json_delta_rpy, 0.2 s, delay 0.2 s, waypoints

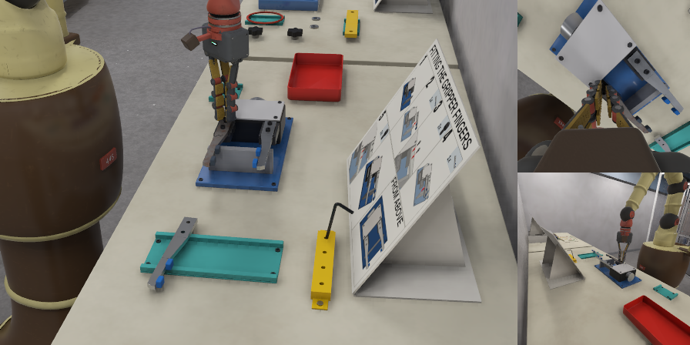R 454 76 91, 0 0 -100, 87 -50 0, 8. Base. Camera 984 -1097 691, -32 80 -50, 93 36 -1

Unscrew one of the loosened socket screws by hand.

{"arm": {"position": {"x": -3.1, "y": -0.5, "z": -0.4}, "rotation": {"roll": 0.0, "pitch": 0.1, "yaw": 34.4}, "grip": 0.05}, "base": {"forward": 0.4, "left": -0.6, "turn_left": 0.0}}
